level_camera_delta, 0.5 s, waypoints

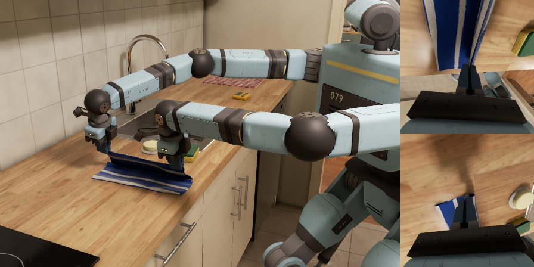R -304 503 1149, -4 96 28, 41 -24 88, 2. L -65 504 1037, 10 97 22, 41 -24 88, 2. Camera 1485, 0 37 93, 100 -1 0

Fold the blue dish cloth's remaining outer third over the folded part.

R486540473514498500498 L486542471511500495498
